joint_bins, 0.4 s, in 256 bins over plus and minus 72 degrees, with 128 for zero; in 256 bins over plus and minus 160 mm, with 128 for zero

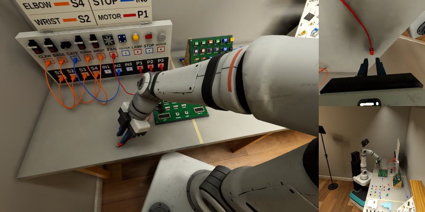R joints -62 -3 135 49 54 -114, 100 358 54, -49 36 -79, -59 -81 0, 22. Torso joints 278. Base. Head 21 56. Camera -10 175 498, 52 20 -83, 36 -93 0

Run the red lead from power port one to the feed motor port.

127 135 132 136 120 118 51 128 128 128 128 128 128
